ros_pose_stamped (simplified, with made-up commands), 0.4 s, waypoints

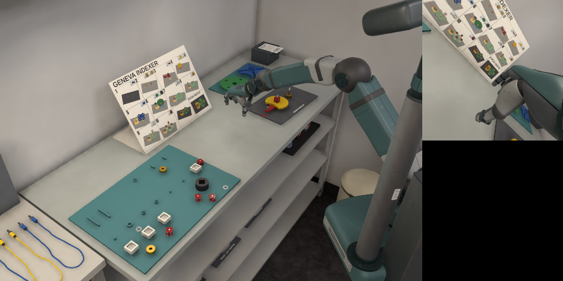R 695 346 108, 24 -2 -97, 77 61 17, 51, tips 15 2 125, 15 92 126, 6 43 74. Base. Camera -625 659 960, 79 -13 -60, -16 -99 -1
pose: {position: {x: 0.6953, y: 0.3463, z: 0.1080}, orientation: {x: 0.440, y: 0.890, z: 0.041, w: 0.112}}
gripper: {position: 0.0509}
thumb: {thumb_x: 0.0151, thumb_y: 0.0016, thumb_z: 0.1246}
index: {index_x: 0.0151, index_y: 0.0917, index_z: 0.1256}
middle: {middle_x: 0.0064, middle_y: 0.0435, middle_z: 0.0744}
base: {forward: 0.0000, left: 0.0000, turn_left: 0.000}

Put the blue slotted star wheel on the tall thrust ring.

pose: {position: {x: 0.6951, y: 0.3463, z: 0.1084}, orientation: {x: 0.440, y: 0.890, z: 0.041, w: 0.113}}
gripper: {position: 0.0508}
thumb: {thumb_x: 0.0148, thumb_y: 0.0014, thumb_z: 0.1246}
index: {index_x: 0.0151, index_y: 0.0919, index_z: 0.1256}
middle: {middle_x: 0.0064, middle_y: 0.0435, middle_z: 0.0738}
base: {forward: 0.1242, left: -0.0066, turn_left: -0.113}
